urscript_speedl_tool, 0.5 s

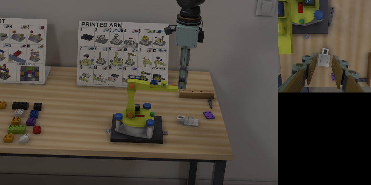R 199 820 1608, -1 100 -1, 15 1 99, 40. Base. Camera 1813, 2 48 88, 100 -4 0

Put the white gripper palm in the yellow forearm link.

speedl(in_tool([-0.005, 0.004, 0.161, 0.00, -0.01, 0.00]), a=5)
rq_move(198)
set_base([0.000, 0.000, 0.000])
